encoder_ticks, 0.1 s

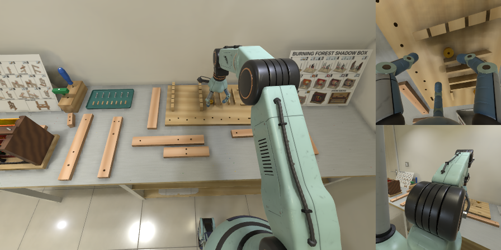R joints -8 57 58 -1 59 50, 641 96 84, -1 0 -100, 75 -66 -1, 85, tips 0 -53 147, 42 25 147, -43 25 146. Torso joints 302. Base. Camera 41 213 742, 54 3 -84, 5 -100 0
1955,2702,2712,2040,2717,2613,85,0,-53,147,42,25,147,-43,25,146,302,0,0,2048

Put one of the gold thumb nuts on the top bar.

1956,2727,2690,2039,2709,2610,79,0,-50,147,38,22,147,-39,23,146,302,0,0,2048
